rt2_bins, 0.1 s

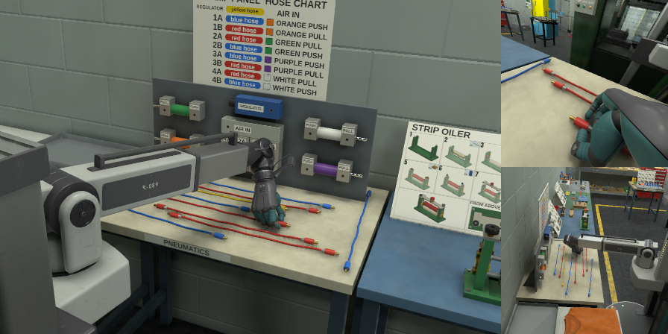R 628 -218 0, 16 -39 -91, -96 -27 -5, 7, tips 18 30 104, 17 68 106, 6 36 86, -8 31 78, -18 32 70. Base. Camera -561 -793 719, 80 46 -38, 51 -86 4

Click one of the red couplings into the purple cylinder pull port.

0 129 128 135 128 128 128 234 128 128 128 128 127 127 128 128 128 128 128 128 128 128 128 128 128 128
